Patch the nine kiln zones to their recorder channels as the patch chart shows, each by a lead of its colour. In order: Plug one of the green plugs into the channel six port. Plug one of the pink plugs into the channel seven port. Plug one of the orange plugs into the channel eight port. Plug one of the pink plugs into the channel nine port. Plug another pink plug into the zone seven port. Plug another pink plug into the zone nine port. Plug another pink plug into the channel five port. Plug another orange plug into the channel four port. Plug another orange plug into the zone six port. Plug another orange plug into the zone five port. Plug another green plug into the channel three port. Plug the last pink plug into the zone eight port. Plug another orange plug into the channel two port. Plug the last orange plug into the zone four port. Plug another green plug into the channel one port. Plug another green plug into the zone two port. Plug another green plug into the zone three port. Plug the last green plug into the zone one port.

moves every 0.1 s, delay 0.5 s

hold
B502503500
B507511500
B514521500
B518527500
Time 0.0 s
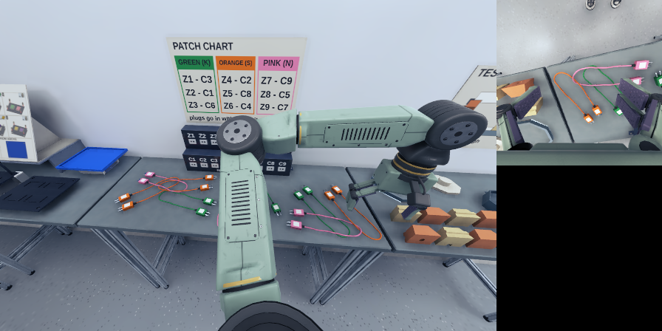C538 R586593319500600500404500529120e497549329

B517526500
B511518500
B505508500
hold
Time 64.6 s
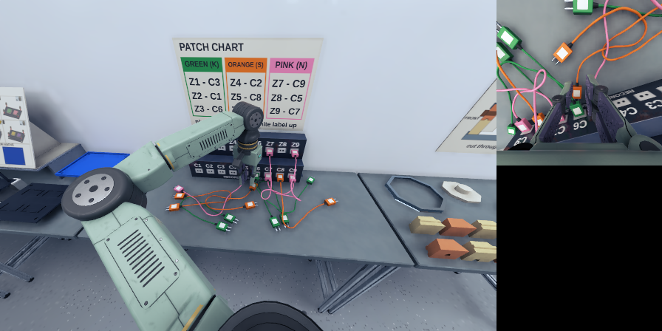C538 R500608363500600500411500545022e437561300

R499517501500506500500
R499522501500505500500
R499522501500503500500
R500519500
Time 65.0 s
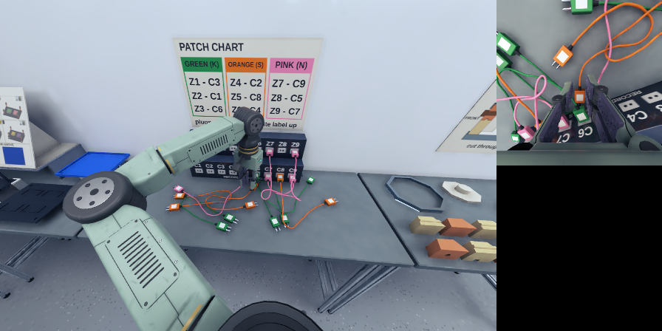C538 R500611362500600500412500548022e436563299

R500515499
R500509500
R500505500
hold
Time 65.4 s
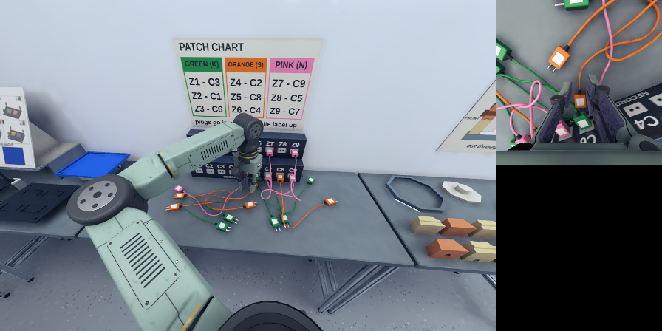C538 R500617362500600500415500553025e436566300

hold
R500500500500500500475
hold
hold
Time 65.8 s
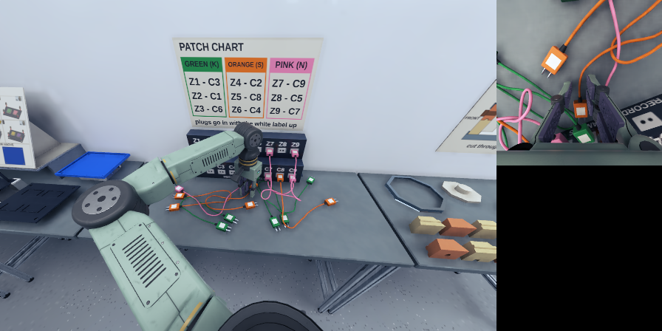C538 R500623362500600500416500554025e435570300

hold
hold
hold
hold
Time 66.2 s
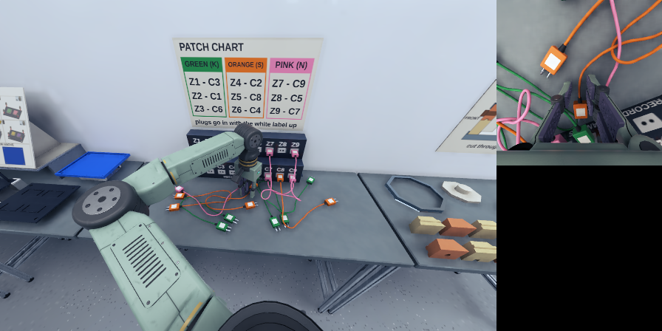C538 R500623362500600500416500554021e435570300

hold
hold
hold
hold
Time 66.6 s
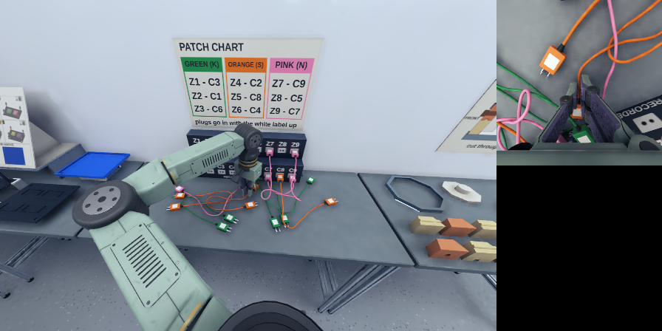C538 R500623362500600500416500554003e435570300

R496496492500499500500
R492491484500497500500
R490490479500496500500
R490493478500496500500
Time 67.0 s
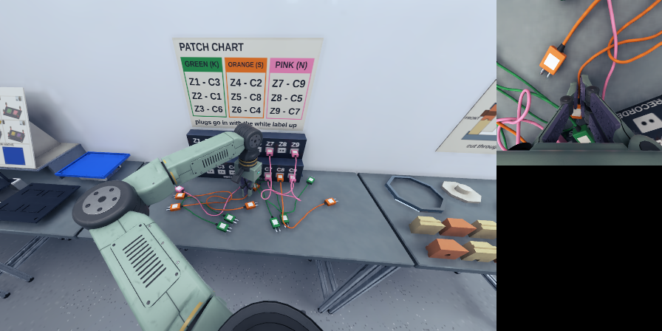C538 R500623362500600500416500554002e435570300

R490497479500497500500
R490499481500498500500
R494499488
R498500495499499500500
